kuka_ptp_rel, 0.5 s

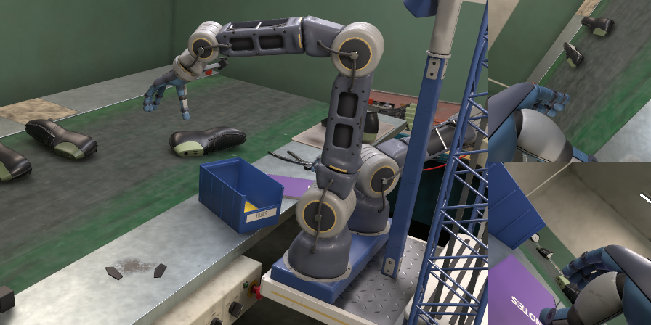R joints 124 71 51 123 39 43 -146, 444 -402 68, 64 30 -71, 65 29 70, 45, tips 13 11 104, 18 68 105, 3 69 105, -10 69 102. L joints 9 -8 -6 110 12 42 -22, 603 207 390, 0 0 -100, -100 0 0, 81, tips 13 10 103, 18 -89 104, 3 -89 105, -11 -90 102. Torso joints 430. Camera -235 1283 854, 46 -80 -39, -84 -53 9

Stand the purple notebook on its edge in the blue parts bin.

R: PTP_REL {A1 -0.71, A2 11.40, A3 -9.74, A4 -12.51, A5 0.39, A6 23.36, A7 -8.40}
R: GRIP(45.5)
L: PTP_REL {A1 0.02, A2 -0.01, A3 -0.01, A4 -0.16, A5 -0.03, A6 0.18, A7 0.04}
SET_torso({t1 -1.0})
